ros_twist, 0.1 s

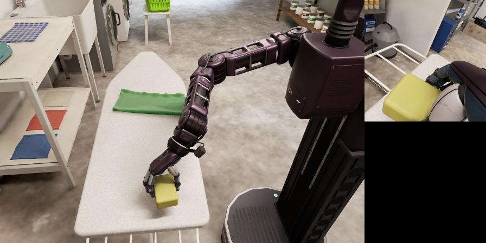R 554 222 947, -4 34 -94, 98 18 2, 55, tips 13 5 105, 17 73 105, 3 73 105, -11 72 103, -23 75 91. Camera 544 667 1564, -7 -77 -64, -100 9 0

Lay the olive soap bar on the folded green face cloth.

twist: {linear: {x: 0.000, y: 0.000, z: 0.000}, angular: {x: 0.00, y: 0.00, z: 0.00}}
gripper: {position: 0.040}
thumb: {thumb_x: 0.000, thumb_y: 0.000, thumb_z: 0.000}
index: {index_x: 0.000, index_y: 0.000, index_z: 0.000}
middle: {middle_x: 0.000, middle_y: 0.000, middle_z: 0.000}
ring: {ring_x: 0.000, ring_y: 0.000, ring_z: 0.000}
little: {little_x: 0.000, little_y: 0.000, little_z: 0.000}
